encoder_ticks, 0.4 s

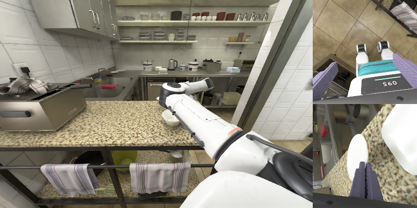R joints 96 17 94 79 137 95 -9, 537 -638 91, 81 5 -58, -58 -3 -81, 2. L joints 143 22 -83 90 -37 112 -97, 271 71 341, 0 0 -100, 0 -100 0, 128. Torso joints 328. Camera 134 -65 407, 62 -63 -46, -71 -70 0
3138,2244,3113,2948,3610,3134,1948,2,3679,2297,1109,3067,1631,3326,939,128,328

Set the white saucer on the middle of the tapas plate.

3166,2398,3136,2893,3570,3163,1874,0,3678,2298,1109,3071,1630,3323,941,128,330
